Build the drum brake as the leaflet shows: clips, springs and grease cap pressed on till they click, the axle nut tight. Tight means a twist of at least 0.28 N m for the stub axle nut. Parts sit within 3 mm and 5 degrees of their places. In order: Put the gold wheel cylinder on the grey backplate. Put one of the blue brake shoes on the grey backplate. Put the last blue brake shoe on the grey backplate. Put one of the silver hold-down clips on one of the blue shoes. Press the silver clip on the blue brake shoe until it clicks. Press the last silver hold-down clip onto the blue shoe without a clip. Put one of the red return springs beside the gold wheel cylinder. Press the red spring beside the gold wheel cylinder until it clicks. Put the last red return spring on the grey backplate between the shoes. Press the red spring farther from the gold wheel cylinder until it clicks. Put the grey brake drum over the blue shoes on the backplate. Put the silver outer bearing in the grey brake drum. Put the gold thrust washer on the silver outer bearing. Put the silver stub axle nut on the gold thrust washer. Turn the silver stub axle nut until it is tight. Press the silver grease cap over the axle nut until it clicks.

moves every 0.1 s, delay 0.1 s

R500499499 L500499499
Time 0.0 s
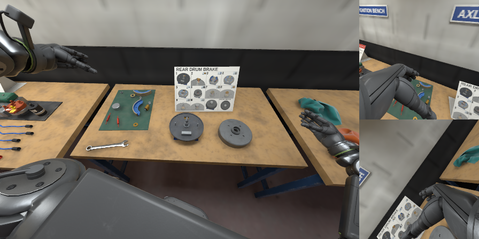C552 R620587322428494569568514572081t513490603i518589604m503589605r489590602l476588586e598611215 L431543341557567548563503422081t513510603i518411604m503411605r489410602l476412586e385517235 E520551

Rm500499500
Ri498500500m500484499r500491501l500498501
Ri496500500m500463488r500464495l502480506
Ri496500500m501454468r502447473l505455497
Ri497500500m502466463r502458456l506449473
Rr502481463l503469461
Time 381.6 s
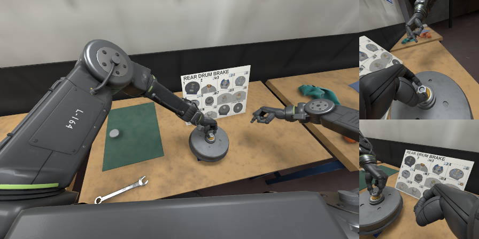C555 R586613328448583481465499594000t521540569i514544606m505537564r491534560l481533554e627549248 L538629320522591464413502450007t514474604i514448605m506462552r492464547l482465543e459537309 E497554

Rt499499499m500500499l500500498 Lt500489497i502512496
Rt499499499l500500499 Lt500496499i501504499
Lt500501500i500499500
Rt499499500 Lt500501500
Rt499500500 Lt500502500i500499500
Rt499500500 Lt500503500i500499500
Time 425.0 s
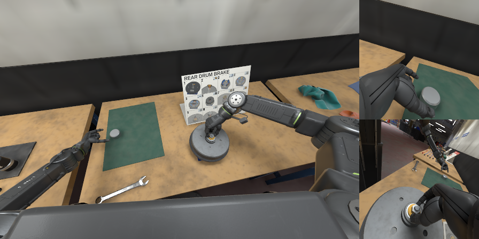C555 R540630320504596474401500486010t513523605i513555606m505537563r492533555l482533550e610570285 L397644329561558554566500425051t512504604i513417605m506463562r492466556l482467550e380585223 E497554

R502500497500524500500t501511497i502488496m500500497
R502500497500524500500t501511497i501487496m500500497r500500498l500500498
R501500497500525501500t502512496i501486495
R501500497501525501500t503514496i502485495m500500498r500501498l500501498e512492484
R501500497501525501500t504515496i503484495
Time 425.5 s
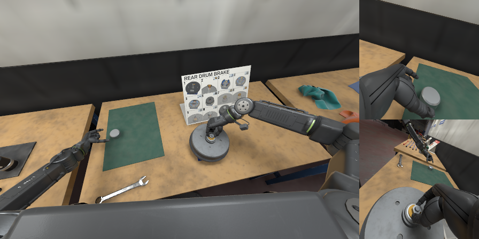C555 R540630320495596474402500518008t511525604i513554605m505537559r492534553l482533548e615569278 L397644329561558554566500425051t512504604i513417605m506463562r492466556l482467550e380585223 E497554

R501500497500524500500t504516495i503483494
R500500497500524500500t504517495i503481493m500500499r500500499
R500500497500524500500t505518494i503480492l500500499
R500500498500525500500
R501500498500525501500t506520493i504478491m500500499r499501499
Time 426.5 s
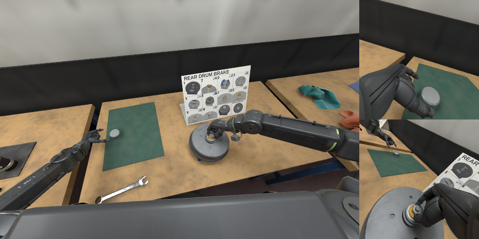C555 R539630320481597483435500576006t506526603i514553606m506537556r491535550l482534545e621565268 L397644329561558554566500425051t512504604i513417605m506463562r492466556l482467550e380585223 E497554

R499500498500525501500t510525490i503473487m500500499l500501499
R500500499501525500500t511526490i503472486r500501499
R501500499501524501500t512527489i505471485
R501500499501518501500t512528488i505470484m500501499
hold
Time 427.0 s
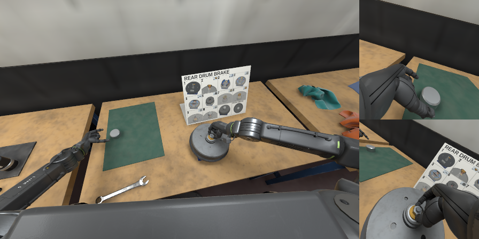C555 R539630320476597490464500593005t503527603i514553605m506537555r491536549l481535544e622568266 L397644330561558554566500425051t512504604i513417605m506463562r492466556l482467550e380585223 E497554

Rt513529487i505469483r500500499
Rt513530486i505468482m500500499
Rt514531485i505467481l500500499
R501500499500500500500t514532484i505467480
hold
hold
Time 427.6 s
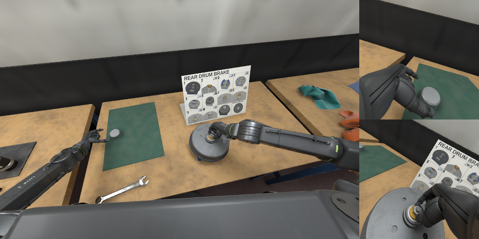C555 R539630320475597493472500596005t502528602i515552605m506538553r492536548l481535543e622569266 L397644330561558554566500425051t512504604i513417605m506463562r492466556l482467550e380585223 E497554

hold
R501500499500506500500
R501500499500512500500
R501500499501517500500e497505504
R501500499501518500500
R501500500501513500500
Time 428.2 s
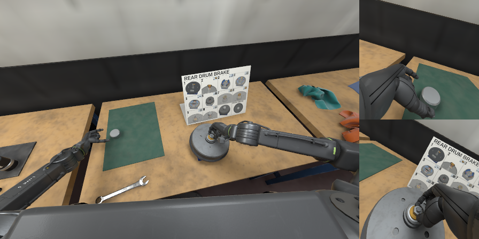C555 R539630320475597496484500599004t500529602i515552606m506538553r492536548l481535543e621570266 L397644330561558554566500425051t512504604i513417605m506463562r492466556l482467550e380585223 E497554

R502500500
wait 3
Rt517530487m500500499r500501499
Rt515521493i502475487m500500501r500500501l501500501
Rt512502501i499496498m500499506r500500503l501498503
Rt512486503i499512500m500500507r500497506l501498506
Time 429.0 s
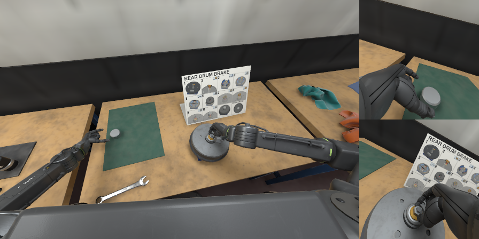C555 R539630320474597498492500600003t499529601i516552605m506538553r492536547l481535543e621571267 L397644330561558554566500425051t512504604i513417605m506463562r492466556l482467550e380585223 E497554

Rt512484503i498515500r500498506
Rt511484502i497514500m500500504
Rt506492501i498505500
Rt502498500r500500501l500500501
Rt500501500r500500501
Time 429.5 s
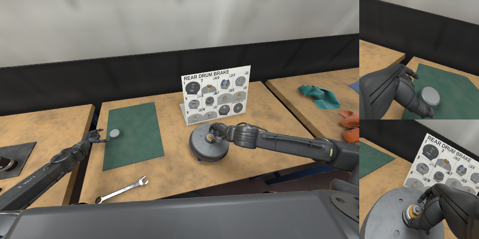C555 R539630320474597499493500600027t513512605i512567605m506537562r492534554l482533549e620571267 L397644330561558554566500425051t512504604i513417605m506463562r492466556l482467550e380585223 E497554

Rt499502500
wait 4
R502500499500503507500
R503500498500505514500
R504501498500507520500
R505501498501508523500
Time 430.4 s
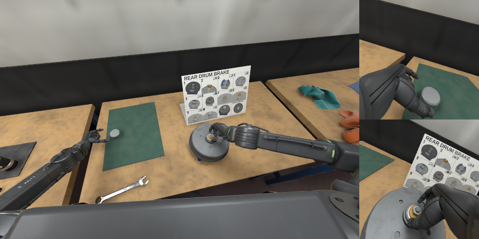C555 R539630320468595499495499600026t513513605i512566605m506537562r492534555l482533550e621571265 L397644329561558554566500425051t512504604i513417605m506463562r492466556l482467550e380585223 E497554

R505501498501508524500
R505501498501509524500
R505501498501509524500
R504502498501509524500
R504502498501508523500
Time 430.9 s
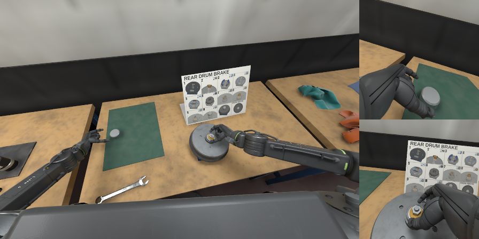C555 R540630320440580506508498600026t513513605i512566605m506537562r492534555l482533550e624568257 L397644330561558554566500425051t512504604i513417605m506463562r492466556l482467550e380585223 E497554

R503502497501507521500
R503502497501504515500
R502501497500502508500
hold
hold
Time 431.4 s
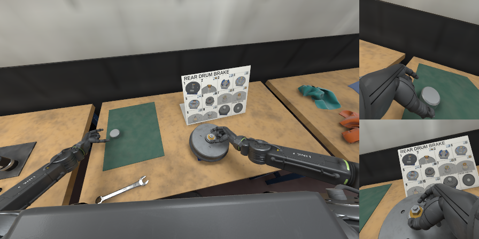C555 R541630320423562513516500599026t513513605i512566605m506537562r492534555l482533550e625571252 L397644330561558554566500425051t512504604i513417605m506463562r492466556l482467550e380585223 E497554

hold
hold
Rt500505500i500495500
hold
Rt500505500i500495500
Rt500505500i500495500
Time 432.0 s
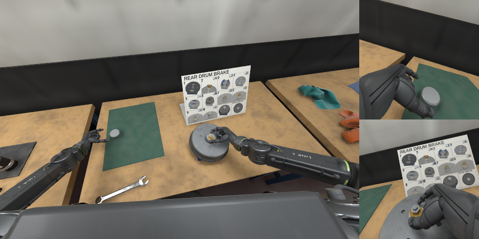C555 R541630320422562513516500599020t513516605i512562605m506537562r492534555l482533550e625571252 L397644330561558554566500425051t512504604i513417605m506463562r492466556l482467550e380585223 E497554

Rt500505500i500495500
Rt500505500i500494500
Rt499505500i500494500
Rt500505500i501494500
Rt500505500i500499500
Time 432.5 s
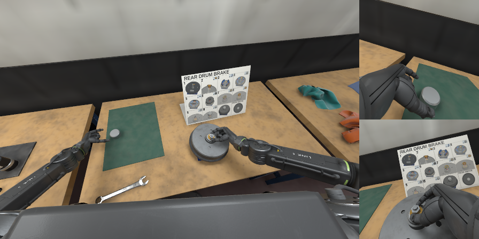C555 R541630320422562513516500599010t513523605i512555606m506537562r492534555l482533550e625571252 L397644330561558554566500425051t512504604i513417605m506463562r492466556l482467550e380585223 E497554

Rt500506498i501492498
Rt502520492i504478491m500500498r500500498l500500499
Rt504532484i507467482m500500497l501500498
Rt505535481i506464479r500500497
Rt505536481m500500497l501500498
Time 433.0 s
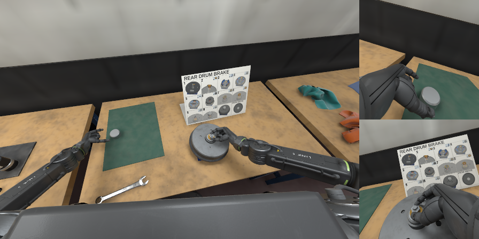C555 R541630320422562513516501599006t513526604i515552605m506537560r492534554l482533549e625571252 L397644330561558554566500425051t512504604i513417605m506463562r492466556l482467550e380585223 E497554

Rr500500498l500500498
R501500499m500500497r500500498l500500498
Rr500500498l500500498
hold
R501500499500504500500m500500498r500500498l500501498
R501500498500509500500
R501500497501515500500
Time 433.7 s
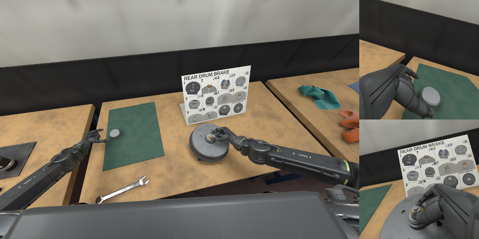C555 R541630320422562513517500599005t512527604i513552605m506537556r492533550l482533545e625571252 L397644330561558554566500425051t512504604i513417605m506463562r492466556l482467550e380585223 E497554

R500500497501519500500m500501498r500501499l500501499
R500500497501521500500
R500500497500522500500
R500500497500522500500t509535481r500501499l500501499
R500501497500521500500
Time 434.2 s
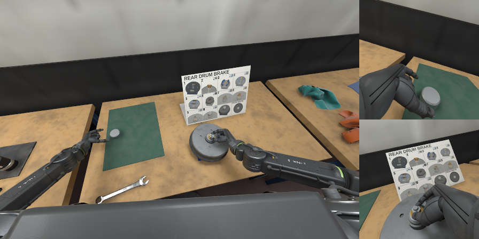C555 R541630320427561531540500592006t510527604i513552606m506538553r492534548l482535543e623576251 L397644330561558554566500425051t512504604i513417605m506463562r492466556l482467550e380585223 E497554

R500501497501517500500e490521501
R501501498501511500500
R501501499t511534481r499501499
hold
hold
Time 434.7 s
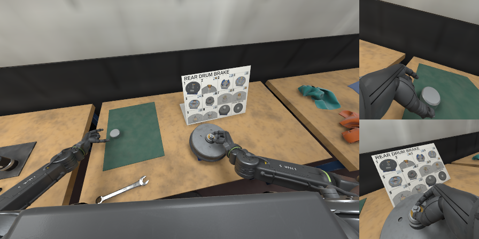C555 R540630319435561544557501582005t510528604i513553606m506538553r492535547l482535543e621582251 L397644330561558554566500425051t512504604i513417605m506463562r492466556l482467550e380585223 E497554

hold
R501500499500506499500
R500500499500510499500
R500500499501513500500
R500501499501514500500
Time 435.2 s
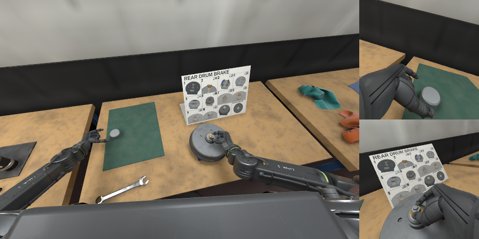C555 R540630319437562547560501580005t510528604i514553606m506538553r491536547l482535542e620584251 L397644330561558554566500425051t512504604i513417605m506463562r492466556l482467550e380585223 E497554

R500501499501511500500e489521495
Rt513534481
hold
hold
hold
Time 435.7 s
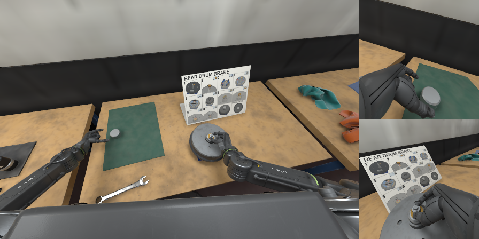C555 R540630319443562554569501573005t510528604i514554606m506538553r491536547l482535542e617590250 L397644330561558554566500425051t512504604i513417605m506463562r492466556l482467550e380585223 E497554

R501501500501506500500
R500501500501510500500e488519494
R500501500501513500500
R500501500501513500500t514534481i508464478e481527491
R500501499501510499500
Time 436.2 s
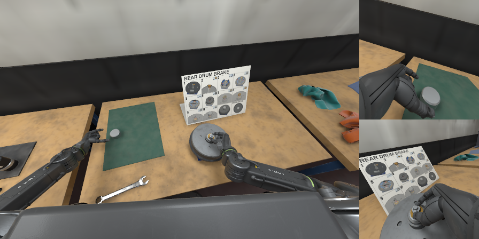C555 R540630319446561558574501568006t510528604i514554606m506538553r491536547l482535542e614593249 L397644330561558554566500425051t512504604i513417605m506463562r492466556l482467550e380585223 E497554

hold
hold
hold
R502500500500502500500
hold
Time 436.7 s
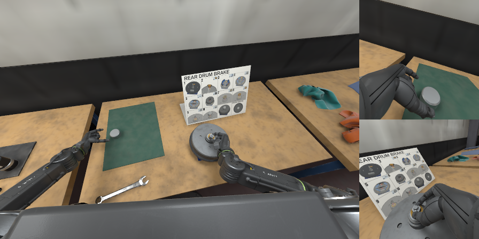C555 R540630319451561562579500562005t511528604i513553606m506538553r491536547l482535542e611598247 L397644330561558554566500425051t512504604i513417605m506463562r492466556l482467550e380585223 E497554

hold
Rt514534481i508465479
hold
Rt508519493i503480492
Rt499500500i500500501
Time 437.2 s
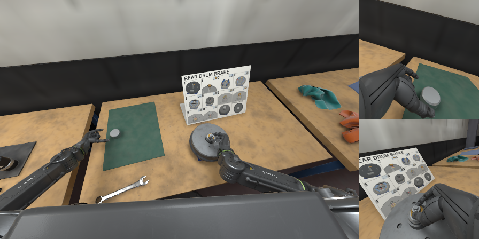C555 R540630319452562562579500561005t511527604i513553606m506538553r491536547l482535542e611598247 L397644330561558554566500425051t512504604i513417605m506463562r492466556l482467550e380585223 E497554

Rt500499500i500501500
Rt500499500i500502500
Rt501499499i500502499
Rt500498499i500502499
Rt501492500i500507499m500499503r500499503l500499503
